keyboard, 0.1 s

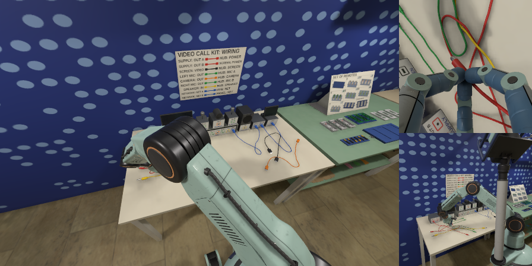R -169 640 408, 39 83 39, -76 53 -37, 0, tips 0 -8 145, 8 3 142, -7 3 142. Base. Head -14 44. Camera 731, 0 69 72, 100 0 0

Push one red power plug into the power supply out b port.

> a9 f1 w10 i1 q7 l1 x1
